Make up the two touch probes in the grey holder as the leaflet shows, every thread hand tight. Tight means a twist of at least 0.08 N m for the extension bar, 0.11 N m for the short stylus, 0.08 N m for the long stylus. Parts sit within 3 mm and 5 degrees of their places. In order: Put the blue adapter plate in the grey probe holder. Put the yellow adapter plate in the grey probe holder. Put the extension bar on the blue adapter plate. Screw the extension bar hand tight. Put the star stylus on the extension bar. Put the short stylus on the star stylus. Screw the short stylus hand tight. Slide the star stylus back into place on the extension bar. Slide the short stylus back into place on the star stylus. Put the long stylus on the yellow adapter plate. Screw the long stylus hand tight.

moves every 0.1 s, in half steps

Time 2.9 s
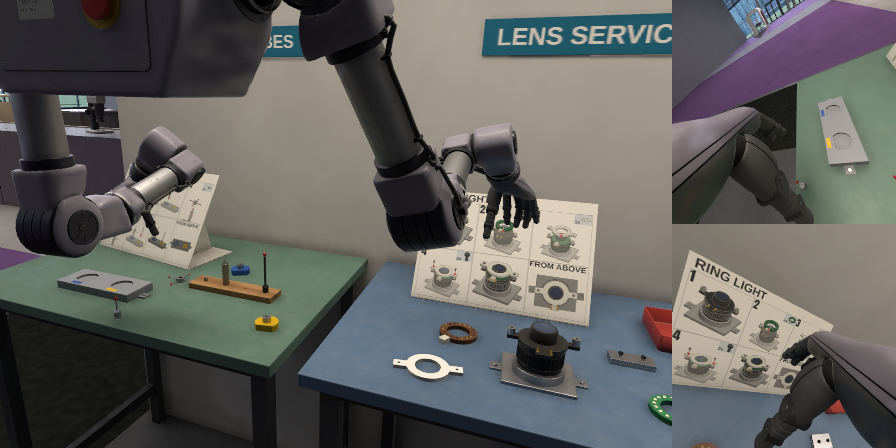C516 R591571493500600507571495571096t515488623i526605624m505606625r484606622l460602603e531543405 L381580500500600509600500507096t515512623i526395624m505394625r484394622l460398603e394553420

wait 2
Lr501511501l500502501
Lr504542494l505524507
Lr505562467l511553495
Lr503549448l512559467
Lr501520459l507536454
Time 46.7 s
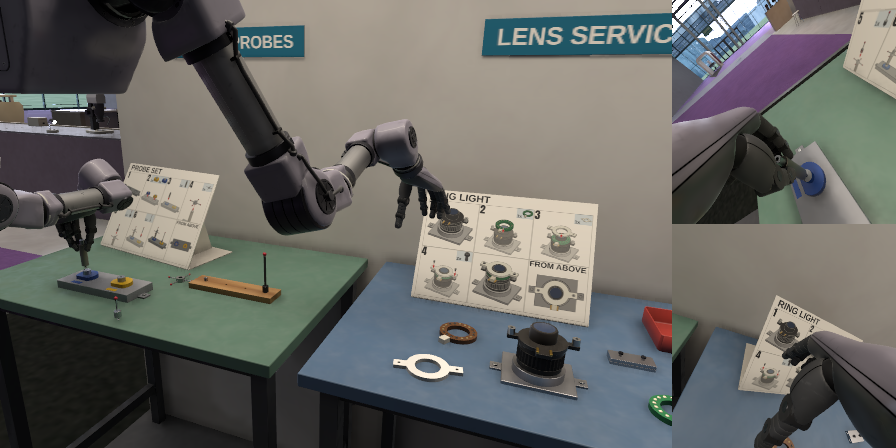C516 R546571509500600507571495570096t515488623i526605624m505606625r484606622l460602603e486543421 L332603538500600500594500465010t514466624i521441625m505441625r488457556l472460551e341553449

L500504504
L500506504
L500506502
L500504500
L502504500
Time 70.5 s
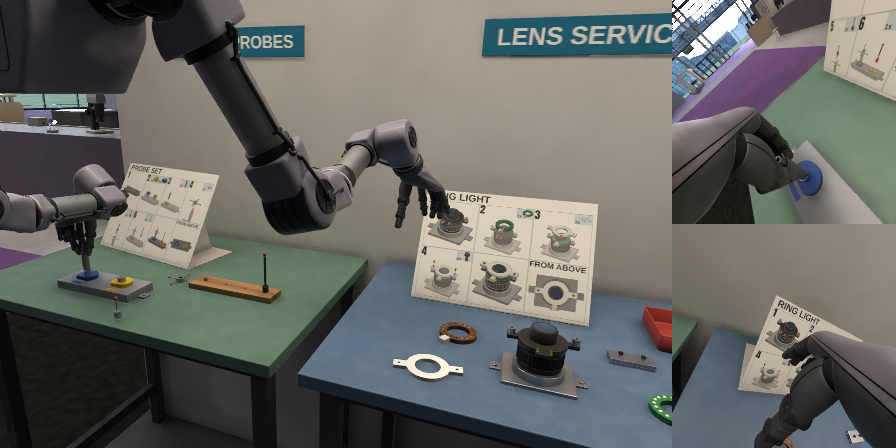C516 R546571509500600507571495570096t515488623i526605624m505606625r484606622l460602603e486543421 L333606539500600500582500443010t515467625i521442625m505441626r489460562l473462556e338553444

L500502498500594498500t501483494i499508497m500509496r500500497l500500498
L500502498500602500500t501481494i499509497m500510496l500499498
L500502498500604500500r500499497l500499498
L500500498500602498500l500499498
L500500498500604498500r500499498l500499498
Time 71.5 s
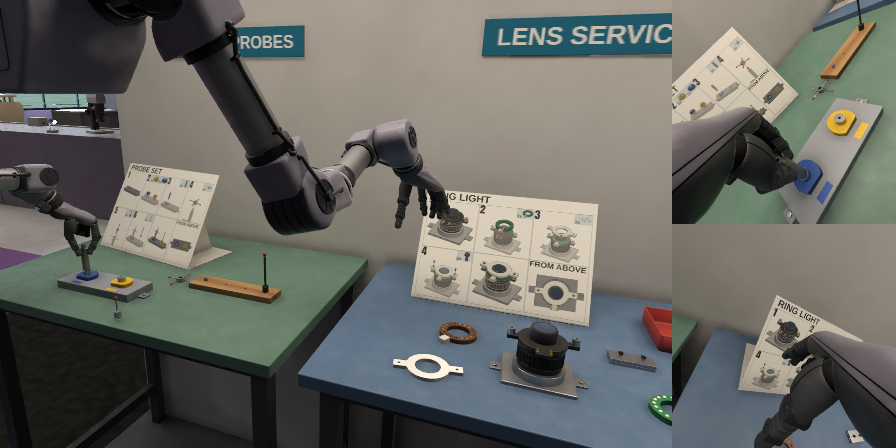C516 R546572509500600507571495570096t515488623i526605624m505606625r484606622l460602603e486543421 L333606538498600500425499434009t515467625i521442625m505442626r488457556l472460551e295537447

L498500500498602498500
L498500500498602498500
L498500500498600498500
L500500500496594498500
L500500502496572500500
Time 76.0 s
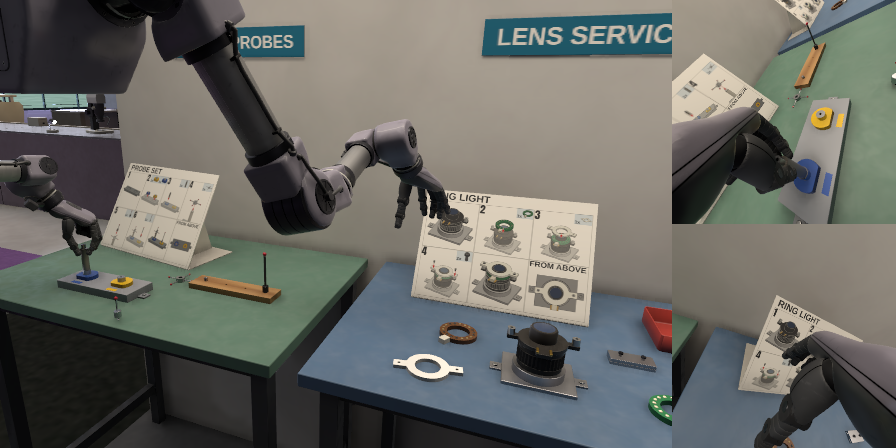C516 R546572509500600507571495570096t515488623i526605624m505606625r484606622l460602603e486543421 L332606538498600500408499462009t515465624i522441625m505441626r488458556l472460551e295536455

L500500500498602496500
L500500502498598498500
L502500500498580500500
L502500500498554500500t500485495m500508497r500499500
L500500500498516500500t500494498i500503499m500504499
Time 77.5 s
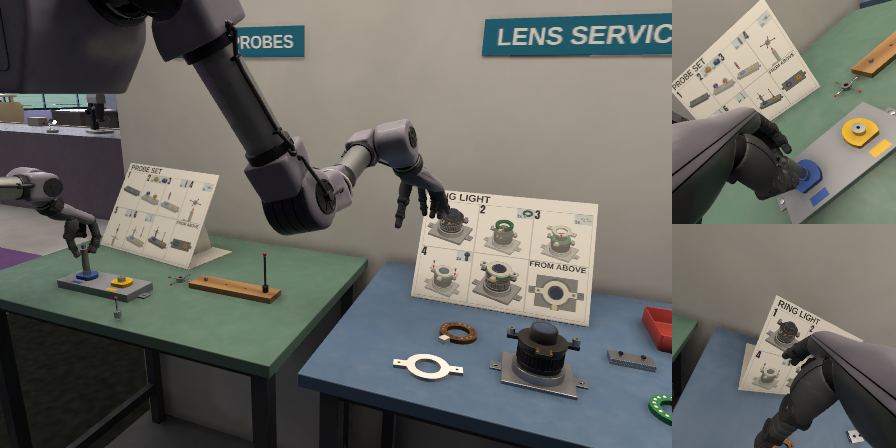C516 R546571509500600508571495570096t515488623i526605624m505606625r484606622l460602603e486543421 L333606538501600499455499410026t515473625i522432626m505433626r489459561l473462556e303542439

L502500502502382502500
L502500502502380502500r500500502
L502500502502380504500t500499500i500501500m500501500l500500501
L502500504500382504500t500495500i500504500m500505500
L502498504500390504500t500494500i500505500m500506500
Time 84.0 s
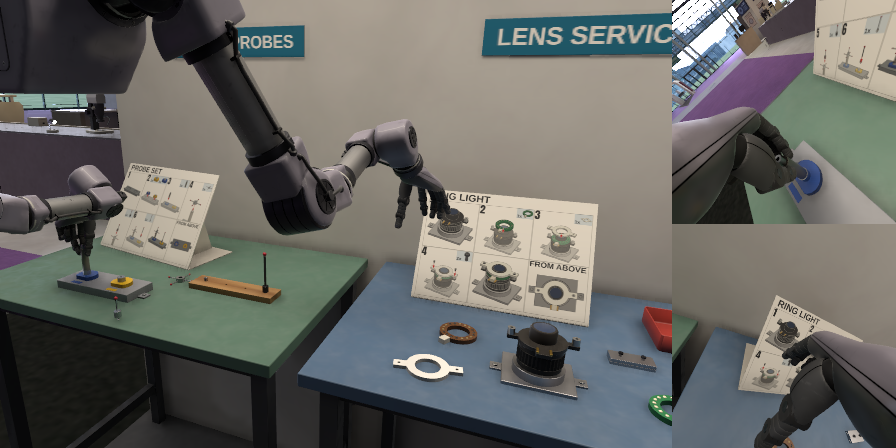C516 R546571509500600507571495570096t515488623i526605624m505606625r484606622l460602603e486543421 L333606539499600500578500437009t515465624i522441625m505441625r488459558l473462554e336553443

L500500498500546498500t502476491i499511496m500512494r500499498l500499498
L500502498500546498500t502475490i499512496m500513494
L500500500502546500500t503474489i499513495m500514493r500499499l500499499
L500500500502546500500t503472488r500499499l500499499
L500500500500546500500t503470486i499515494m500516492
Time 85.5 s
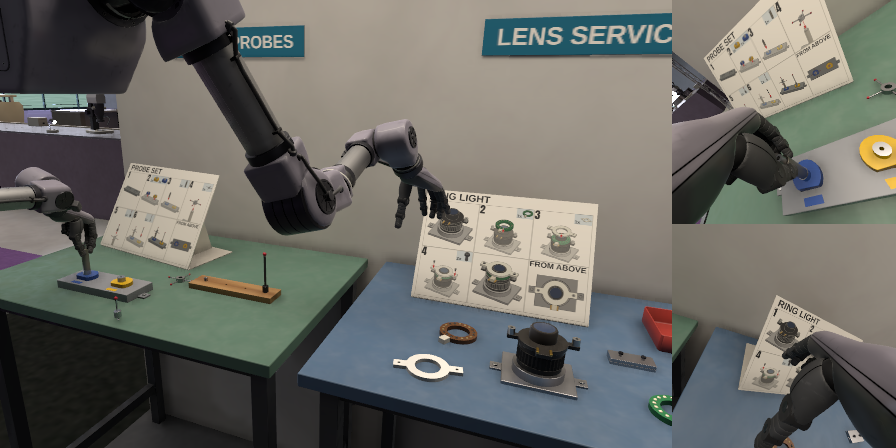C516 R546572509500600507571495570096t515488623i526605624m505606625r484606622l460602603e486543421 L333606538500600500488500401008t518464624i522440625m505442625r488457556l472460551e310546436

Lt499491497i500505498m500505498
Lt500501500i500499500m500499500
hold
Lm500499500
Lt499500500i500499500m500499500
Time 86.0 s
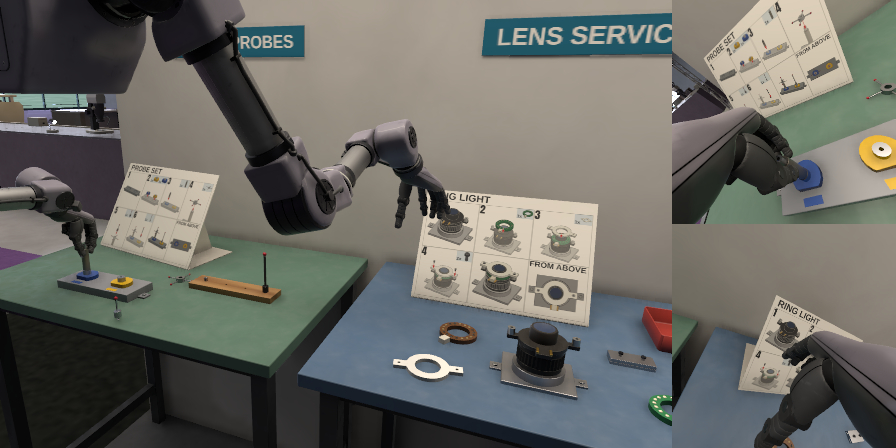C516 R546571509500600507571495570096t515488623i526605624m505606625r484606622l460602603e486543421 L333606538500600500488500401012t519467624i522439625m505440626r488457556l472460551e310546436

Lt500502500i500497500m500498500
Lt499506499i501494500m500493499r500501502l500501502
Lt498508499m500493499r500501505l500501504
Lt497505500m500495500r500501506l500501504
Lr500501506l500501505
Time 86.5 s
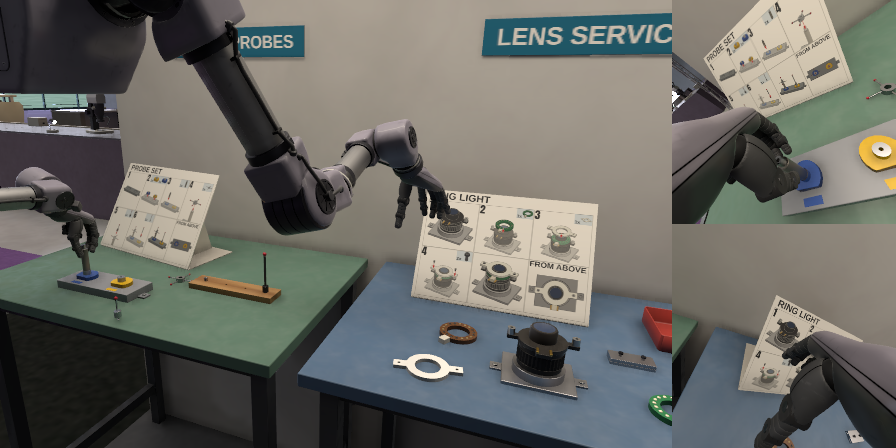C516 R546571509500600507571495570096t515488623i526605624m505606625r484606622l460602603e486543421 L333606538500600500488500401026t516474624i522433625m505432625r488459560l473461554e310546436

Lr500501505l500501504
Lm500501500r500501504l500501503
Ll500500502
Ll500500501
Lt500499500i500501500m500501500l500500501
Lt500495500i500504500m500504500
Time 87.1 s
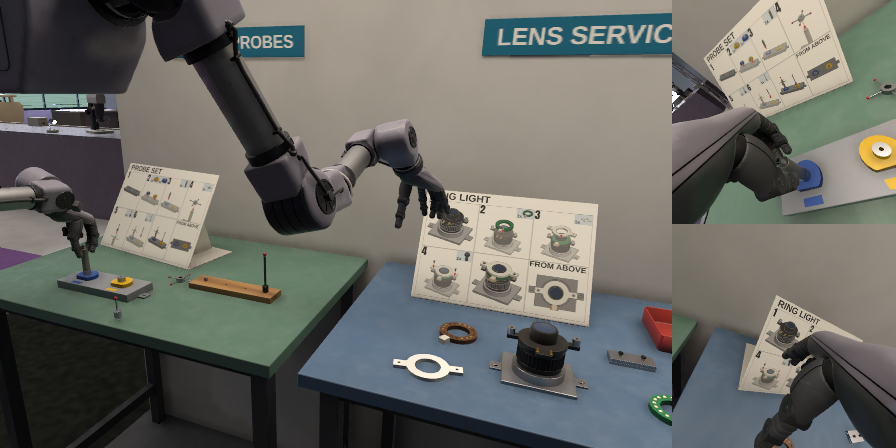C516 R546571509500600507571495570096t515488623i526605624m505606625r484606622l460602603e486543421 L333606538500600500488500401026t515474624i522433625m505433625r489460566l473462559e310546436

Li500505500m500505500
Lt500496500i500505500m500505500
Lt500496500i500505500m500505500
Lt500496500i500505500m500505500
Lt500498500i500505500m500505500
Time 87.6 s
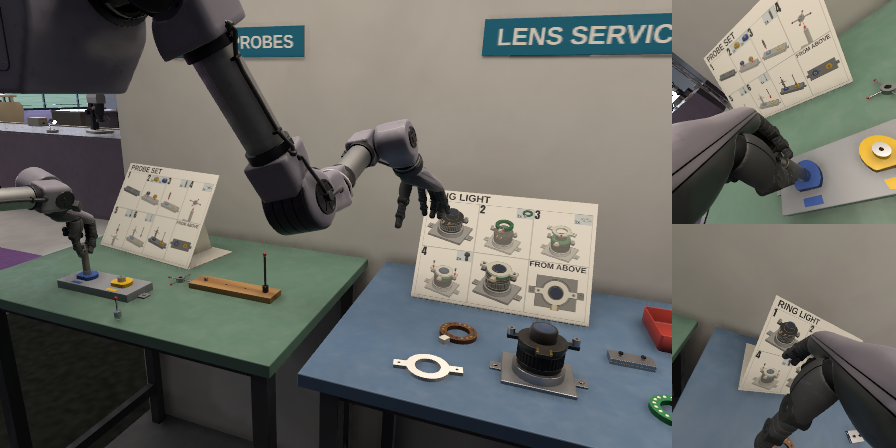C516 R546571509500600507571495570096t515488623i526605624m505606625r484606622l460602603e486543421 L333606538500600500488500401013t515468625i522441626m505440626r489460566l473462560e310546436

Lt500499500i500502500m500501500
Lt501488496i500505498m500505497r500500499l500500499
Lt502477492i499510496m500510495r500500497l500500497
Lt503469486i499515493m500515492
L500500500500508500500r500500497l500500497
L500502500500516500500i499515494r500500497l500500498
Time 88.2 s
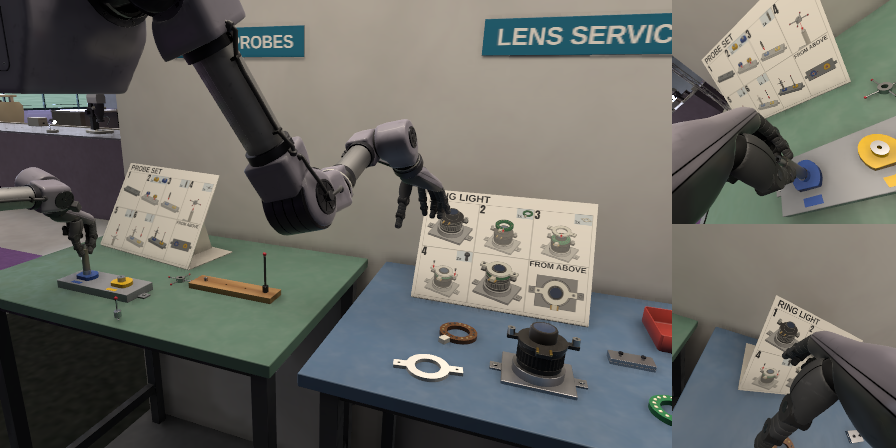C516 R546571509500600507571495570096t515488623i526605624m505606625r484606622l460602603e486543421 L333607538500600500486500401009t515466624i521442625m505441625r489460563l473462556e310546436

L498500500500528500500t504471487l500500498
L498500500500538500500r500500497l500500498
L500502500500544500500
L500500500500544500500t501472488r500499497l500499498
L500500500498536498500
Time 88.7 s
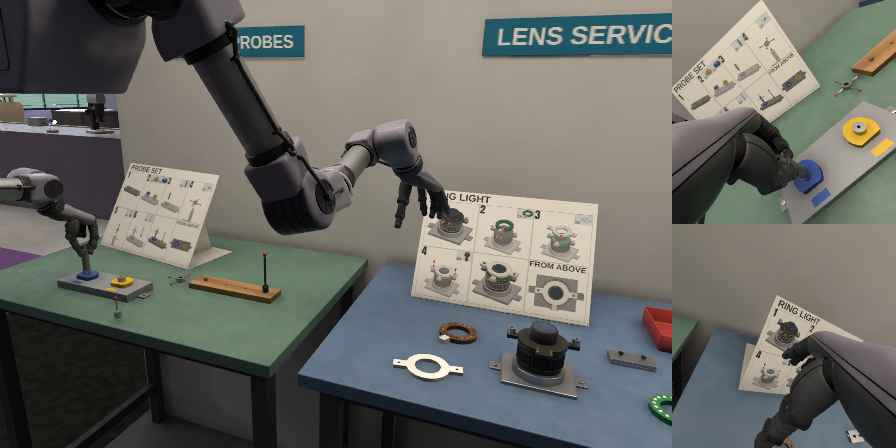C516 R546572509500600507571495570096t515488623i526605624m505606625r484606622l460602603e486543421 L333607538499600501452500412008t520465624i521441625m505443625r488459558l473462553e302542440

L500500500498524498500
L500500500500514500500t497472488i499517493r500499499l500499498
hold
Lt496473488r500499499l500499499
hold
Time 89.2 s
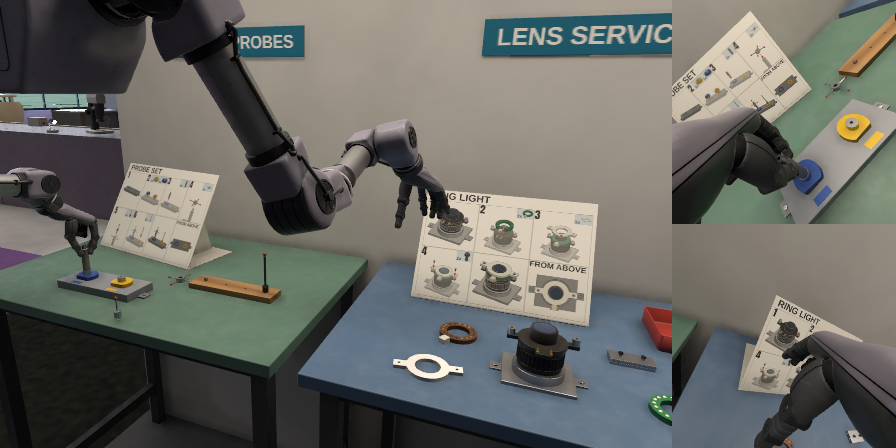C516 R546571509500600507571495570096t515488623i526605624m505606625r484606622l460602603e486543421 L333607538499600501445500416007t520465624i521441625m505443625r488458556l472460551e299540442

Lt497478491i499514495m500511495
Lt498491497i500505498m500504498
Lt500501500i500499500m500499500
hold
Lm500499500
Lt499500500i500499500m500499500
Lt500502500i500497500m500497500
Lt498506500i501494500m500493500r500501503l500501502
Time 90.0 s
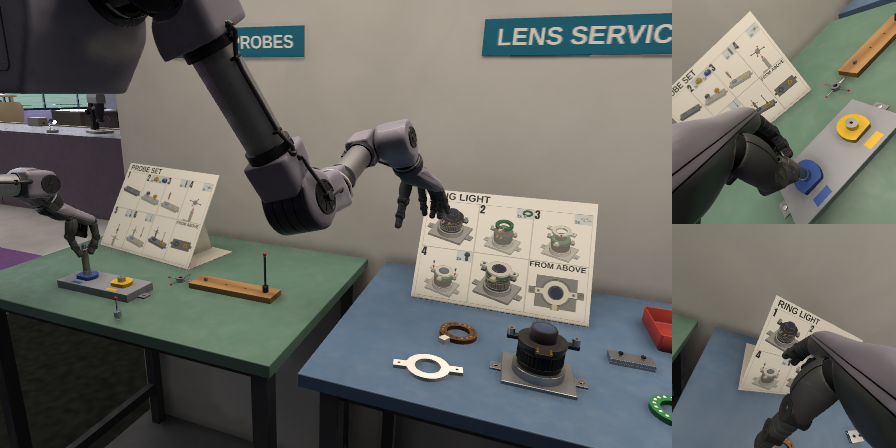C516 R546571509500600507571495570096t515488623i526605624m505606625r484606622l460602603e486543421 L333607538500600500445500417013t520468624i522438626m505440625r488458556l472460551e299540442

Lt496508500i501494500m500492500r500501505l500501504
Lt496505500m500495500r500501505l500501504
Lt497501500r500501505l500501505
Lr500501505l500501504
Ll500501503
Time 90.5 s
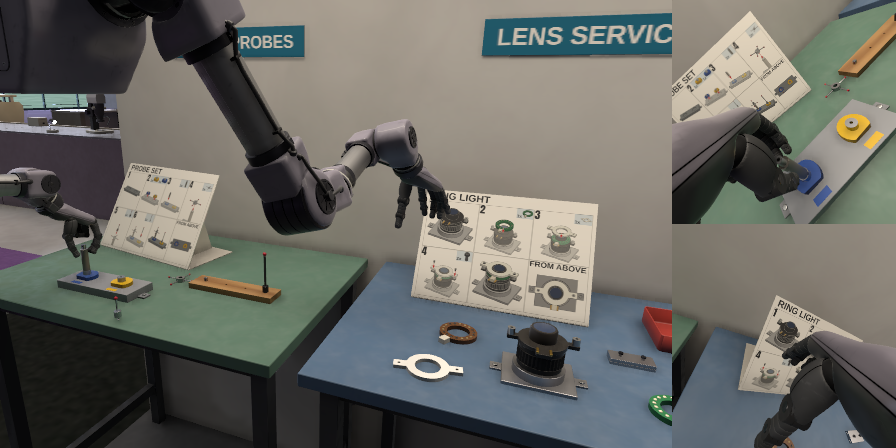C516 R546571509500600507571495570096t515488623i526605624m505606625r484606622l460602603e486543421 L333607538500600500445500417026t516474624i522432626m505433625r489460564l473462558e299540442

hold
Ll500500501
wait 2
Lt500498500i500504500m500503500
Lt500496500i499506500m500505500
Lt500496500i499506500
Lt500496500i499506500m500505500
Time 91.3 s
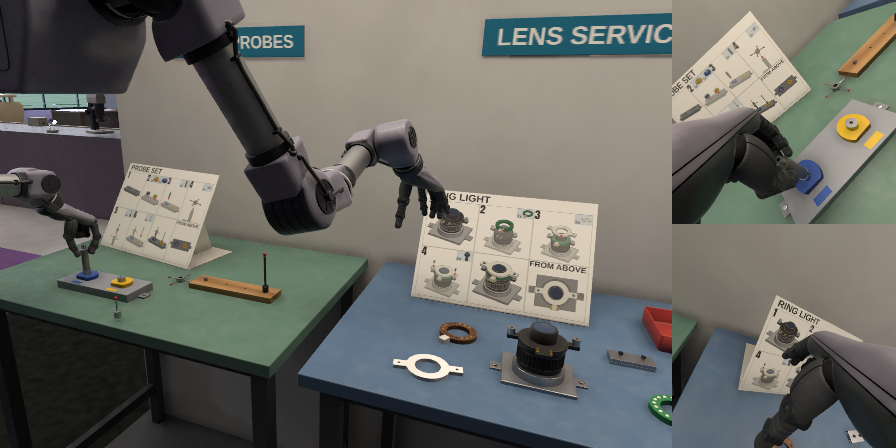C516 R546571509500600507571495570096t515488623i526605624m505606625r484606622l460602603e486543421 L333607538500600500445500417018t515470624i522438626m505437625r489460566l473462559e299540442

Lt500496500i499506500m500505500
Li499506499m500505500
Lt500501500i500501499m500505500
Lt500495499i500505499m500502499
Lt501483495i499510497m500506497r500500498l500500498
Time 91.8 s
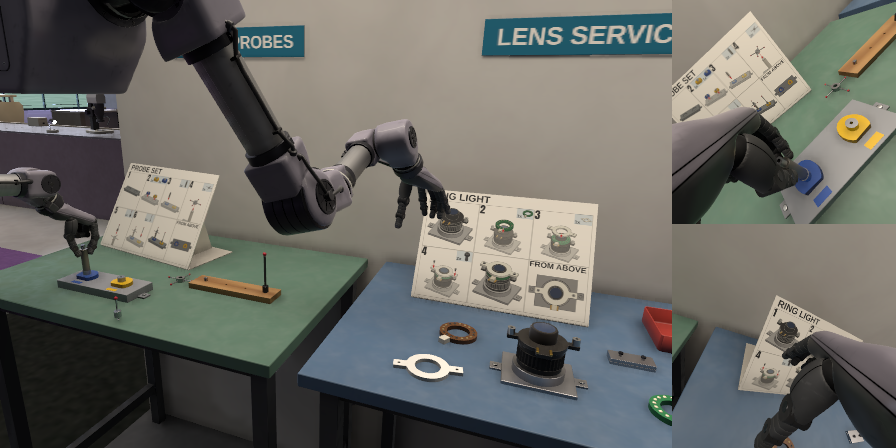C516 R546571509500600507571495570096t515488623i526605624m505606625r484606622l460602603e486543421 L333607538500600500445500417012t515470625i521441626m505442626r489460566l473462559e299540442

Lt502475491i499513495m500508495r500500497
L500500500500504500500t502477491i499513495m500509495r500500497l500500497
L500500500500510500500t502478492i499514495m500510496r500500497
L500500500500522500500m500510496r500500497l500500498
L500500500500534500500t503477491i499515494m500510495r500500497l500500498
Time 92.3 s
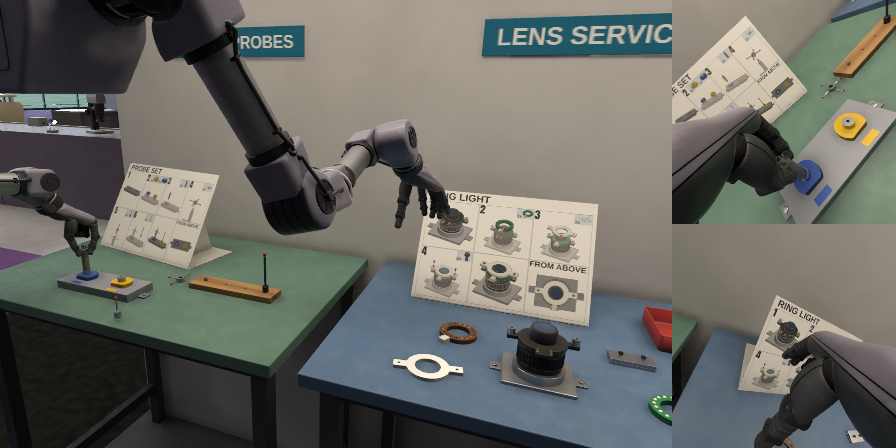C516 R546571509500600507571495570096t515488623i526605624m505606625r484606622l460602603e486543421 L333607538500600501439500421009t516467624i521442626m505443625r489460561l473462556e298539443

L500500500500542500500t502474489i499516493m500511494r500499497l500500498
L498500498498544498500t502472488i499517493m500512494r500499497l500499498
L500500498498540498500t501471488i499518493m500512494l500499498
L500500498500530500500t500471487i498520492m500513493r500499498l500499498
L500500498500520500500m500512494l500499498
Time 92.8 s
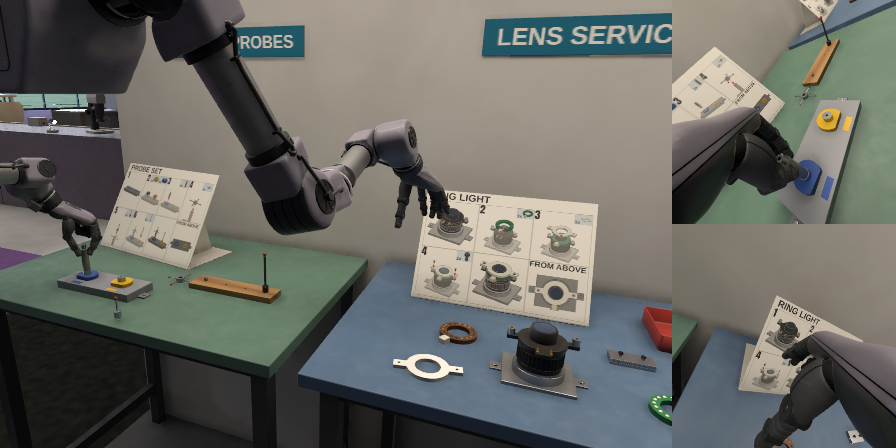C516 R546571510500600507571495570096t515488623i526605624m505606625r484606622l460602603e486543421 L333607538500600501415500447008t519466624i521441626m505444625r488458557l473461552e294536451

Lt498471487r500499499
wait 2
Lt497484494i499512496m500507497
Lt500498500i500501500m500501500
Lt500501500i500499500m500499500
hold
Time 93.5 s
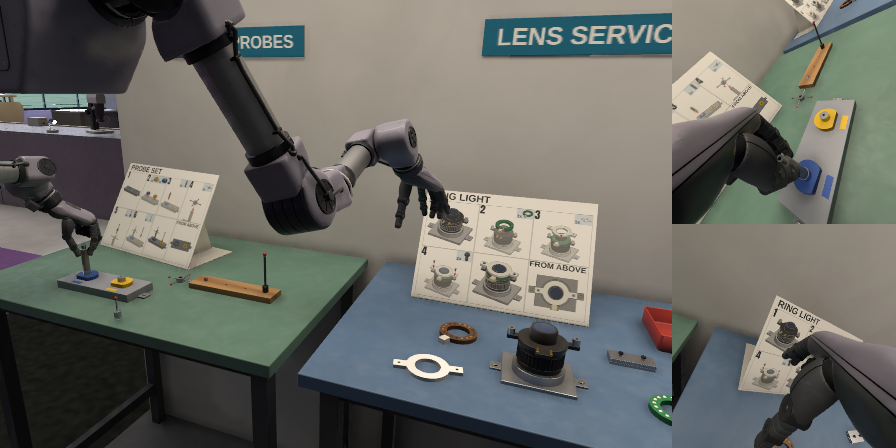C516 R546571509500600507571495570096t515488623i526605624m505606625r484606622l460602603e486543421 L333606538500600501414501450010t520467624i522439627m505444625r488458556l472461551e294535452

Lt499500500i500500499m500499500
Lt500501500i500499500m500498500
Lt500504500i500496500m500495500
Lt497508500i501491499m500489500r500502504l500501504
Lt496506500i501494499m500489500r500503506
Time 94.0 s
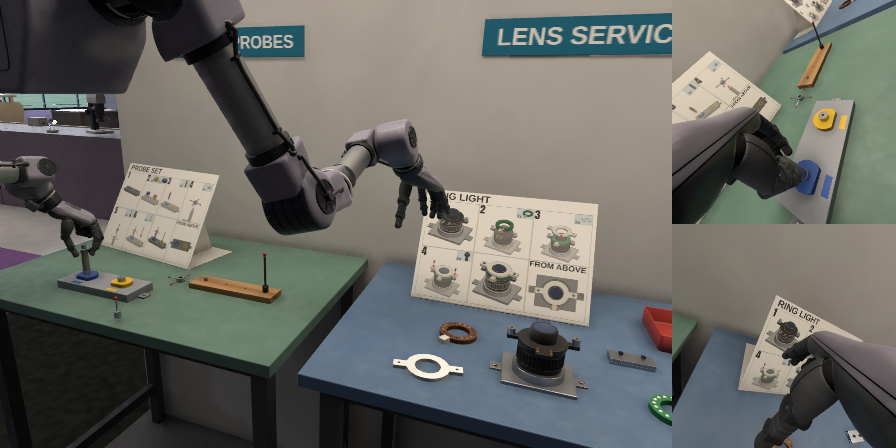C516 R546571509500600507571495570096t515488623i526605624m505606625r484606622l460602603e486543421 L333607538500600500413500450025t518473624i522433626m505434625r488459558l473461553e294535452

Lt496502500i500497499m500494500r500502508l500501505
Lm500499500l500501504
Li500501500m500502500r500500504l500501504
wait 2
Lt500497500i500503500m500502500
Lt500495500i500505500m500505500
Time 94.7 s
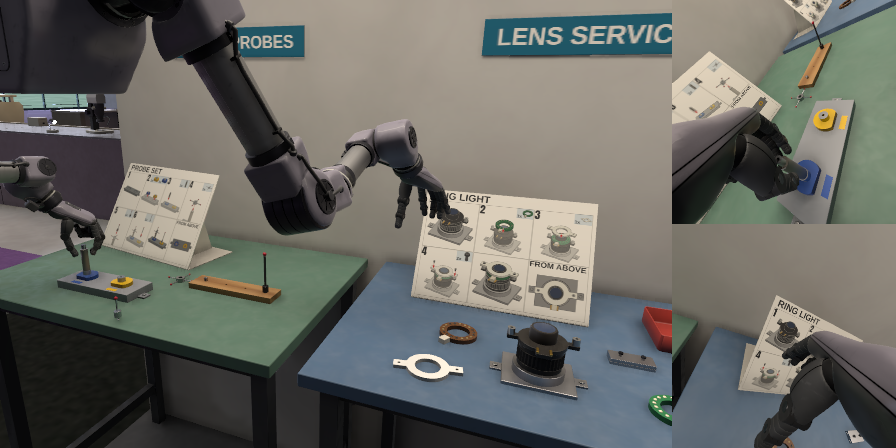C516 R546571509500600507571495570096t515488623i526605624m505606625r484606622l460602603e486543421 L333607538500600500413500450026t515474624i522433625m505433625r489460566l473463559e294535452

Li500505500
Lt500496500i499505500m500505500
Lt500496500i499505500m500505500
Lt500496500i499505500m500505500
Lt500501500i500502500m500505500
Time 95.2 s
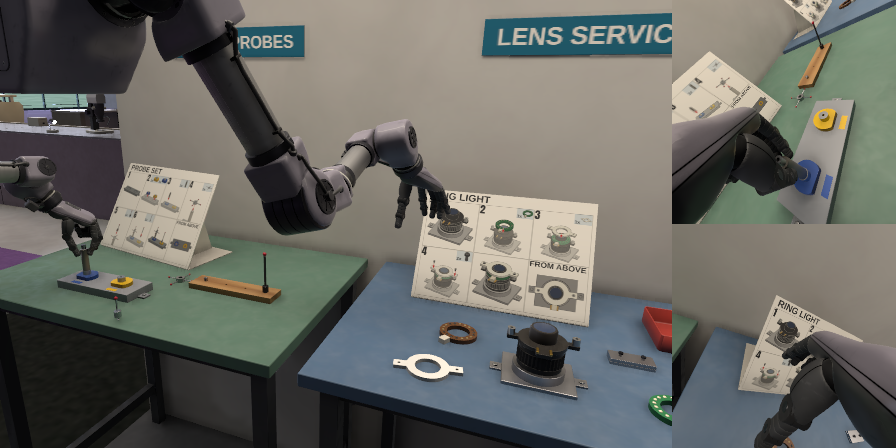C516 R546571509500600507571495570096t515488623i526605624m505606625r484606622l460602603e486543421 L333607538500600500413500450013t515468625i522440626m505440625r489460566l473463559e294535452

Lt500494498i500503499m500502499
Lt501482494i499509497m500506497r500499498l500499498
Lt502475491i499511496m500509495r500500497l500500497
L500500500500504500500t502478492r500500497
L500500500500510500500t503478492i499512496m500510495r500500497l500500498
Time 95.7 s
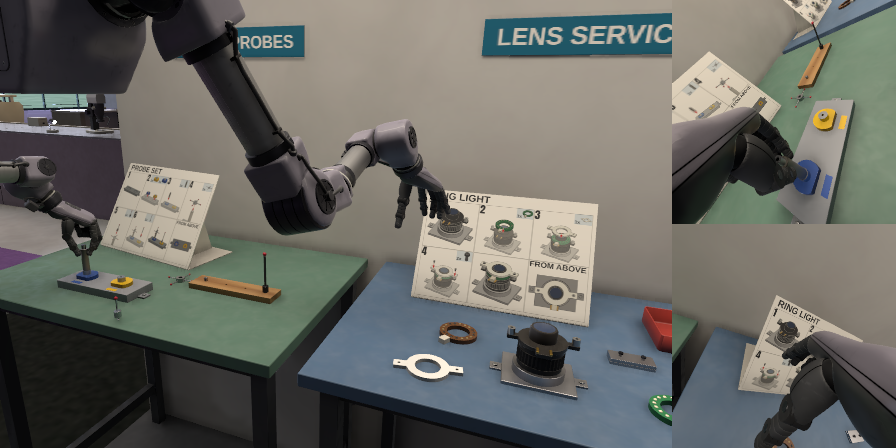C516 R546571509500600507571495570096t515488623i526605624m505606625r484606622l460602603e486543421 L333607538500600500413500451009t515466624i521441626m505441625r489460563l473462557e294535452

L500500502500520500500t503477491i499513495m500511495r500500497l500500498
L500500500500532500500r500500497l500500498
L500500500500538500500
L500500500500542500500t501477491m500510495r500499497l500499498
L500500500498538500500t500475490i499515494m500511495l500499498
